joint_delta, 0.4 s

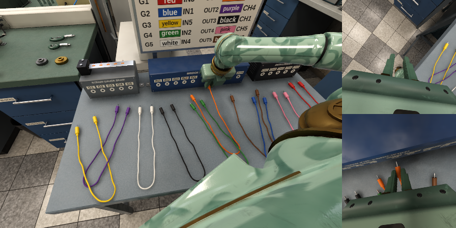R joints 64 85 -70 121 86 -84 91, 433 -439 51, 31 -15 -94, -44 -90 0, 11. L joints 76 69 -59 124 109 -111 88, 466 316 152, 33 1 -94, 1 -100 0, 23. Torso joints 306. Base. Head -35 53. Camera 140 -42 472, 49 -34 -80, -57 -82 0

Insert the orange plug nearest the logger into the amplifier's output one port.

R502484504468505501480489 B500500500
